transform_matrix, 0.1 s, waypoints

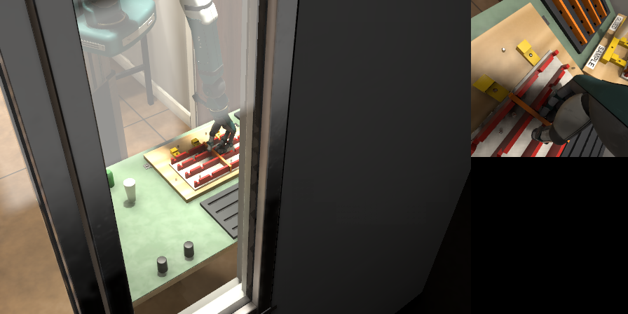R 494 -77 39, -12 -54 -83, 54 67 -51, 20, tips 15 14 125, 22 47 121, 4 50 122. Base. Camera 1104 -1374 1257, -29 69 -66, 92 39 1
matrix: -0.834 0.538 -0.121 0.494 0.510 0.670 -0.539 -0.077 -0.209 -0.511 -0.833 0.039; gripper: 0.020; thumb: 0.015 0.014 0.125; index: 0.022 0.047 0.121; middle: 0.004 0.050 0.122
base: 0.000 0.000 0.000

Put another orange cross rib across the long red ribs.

matrix: -0.842 0.528 -0.113 0.496 0.498 0.679 -0.540 -0.070 -0.208 -0.511 -0.834 0.054; gripper: 0.019; index: 0.022 0.047 0.122; middle: 0.004 0.050 0.121
